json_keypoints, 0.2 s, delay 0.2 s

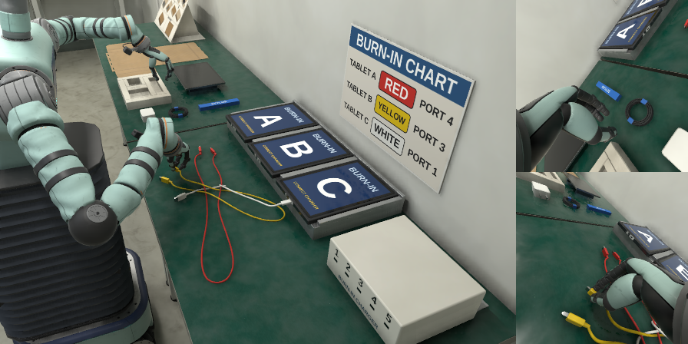R 383 -161 36, -18 18 -97, 82 57 -5, 0, tips 13 32 104, 18 45 106, 1 45 105. L 437 277 133, 0 0 -100, -99 17 0, 20, tips 13 -23 104, 18 -55 105, 3 -56 105. Base. Camera 244 -1178 720, 30 76 -58, 93 -36 0
{"right": {"points": [404.9, -182.9, 152.1, 374.5, -166.6, 36.7, 391.2, -155.0, 35.8], "thumb": [12.8, 32.0, 104.2], "index": [17.8, 45.0, 105.9], "middle": [0.7, 44.9, 104.5]}, "left": {"points": [437.4, 277.7, 252.7, 417.4, 280.9, 132.7, 457.1, 274.0, 132.7], "thumb": [12.9, -22.6, 104.5], "index": [18.2, -55.2, 105.0], "middle": [3.0, -55.9, 104.9]}, "base": [0.0, 0.0, 0.000]}

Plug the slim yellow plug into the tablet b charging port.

{"right": {"points": [425.4, -198.9, 164.7, 381.9, -170.0, 56.2, 399.5, -160.9, 53.4], "thumb": [16.8, 65.0, 86.2], "index": [15.9, 20.0, 91.9], "middle": [3.8, 32.9, 98.5]}, "left": {"points": [437.4, 277.5, 252.7, 417.2, 280.8, 132.7, 457.3, 273.8, 132.7], "thumb": [12.9, -22.7, 104.5], "index": [18.2, -55.7, 105.0], "middle": [3.0, -55.7, 104.9]}}
